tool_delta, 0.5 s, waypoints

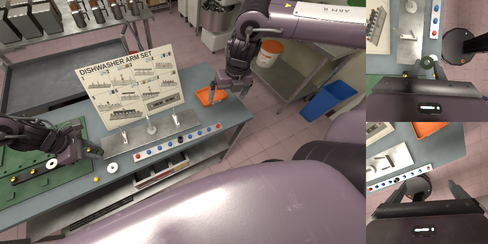R 165 455 393, 0 100 -1, 99 0 14, 110. L -319 546 214, 35 93 15, 39 0 -92, 35. Base. Camera 1478, 0 85 53, 100 0 0

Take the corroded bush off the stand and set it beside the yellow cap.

R500499500 L362544518500500500490 B500500500
